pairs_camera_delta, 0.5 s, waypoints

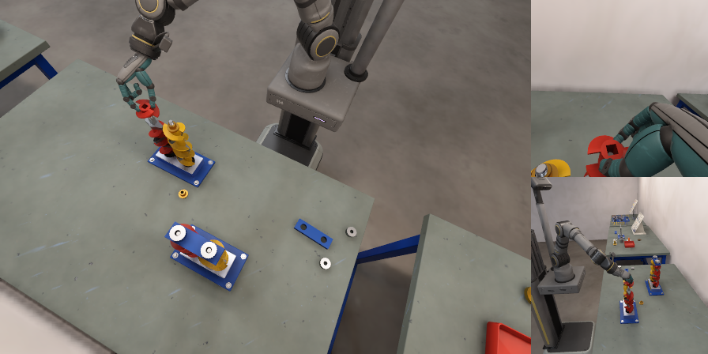R -301 -177 587, 13 78 61, -91 34 -24, 12, tips 13 22 104, 12 56 105, 6 38 53. Base. Camera 1502, 8 -42 -90

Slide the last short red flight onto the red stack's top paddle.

position x=-3 y=+17 z=+35 grip=-12 thumb thumb_x=+1 thumb_y=+11 thumb_z=-3 index index_x=+2 index_y=-12 index_z=-4 middle middle_x=+0 middle_y=+0 middle_z=+0 | base forward=+0 left=+0 turn_left=+0.0
